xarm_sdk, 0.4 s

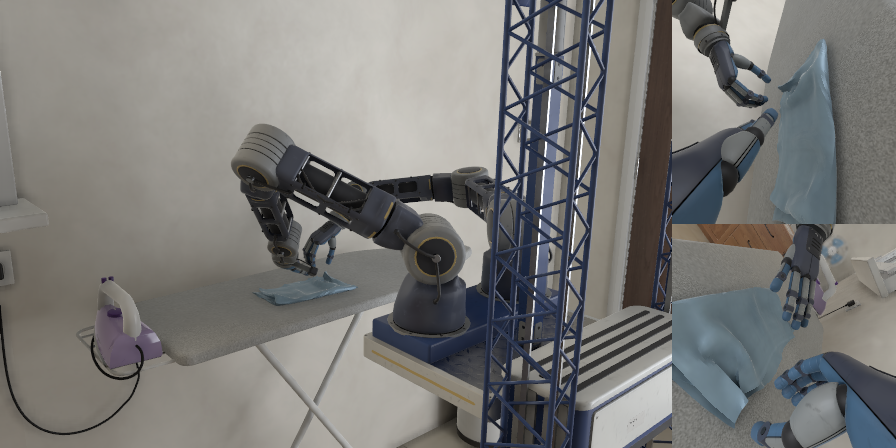R 789 -38 929, 15 4 -99, 9 99 5, 38, tips 13 14 105, 18 65 106, 4 65 105, -11 65 102. L 699 141 916, 28 10 -96, -62 78 -10, 25, tips 47 -87 62, 22 -121 81, 4 -129 85, -15 -121 82. Camera -619 1012 1498, 76 -60 -25, -62 -79 0
right.set_servo_cartesian([789.2, -38.3, 929.2, 176.9, 8.1, 174.6])
right.set_gripper_position(403)
right.move_thumb(12.8, 14.4, 104.5)
right.move_index(17.9, 65.3, 105.5)
right.move_middle(3.6, 65.2, 105.4)
right.move_ring(-10.7, 65.3, 102.4)
left.set_servo_cartesian([699.4, 141.5, 915.9, -174.0, 16.1, -139.7])
left.set_gripper_position(261)
left.move_thumb(46.7, -87.3, 62.5)
left.move_index(22.3, -120.6, 81.3)
left.move_middle(3.5, -128.8, 85.2)
left.move_ring(-14.8, -121.4, 82.3)

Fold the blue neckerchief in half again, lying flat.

right.set_servo_cartesian([782.0, -62.2, 997.7, 176.9, 8.1, 174.6])
right.set_gripper_position(630)
right.move_thumb(12.8, 2.8, 104.3)
right.move_index(17.9, 75.2, 105.2)
right.move_middle(3.6, 75.9, 105.1)
right.move_ring(-10.7, 76.2, 102.2)
left.set_servo_cartesian([693.2, 151.4, 985.1, -174.0, 16.1, -139.7])
left.set_gripper_position(259)
left.move_thumb(47.0, -86.9, 62.3)
left.move_index(22.3, -120.1, 81.6)
left.move_middle(3.5, -128.8, 85.3)
left.move_ring(-14.9, -121.5, 82.1)
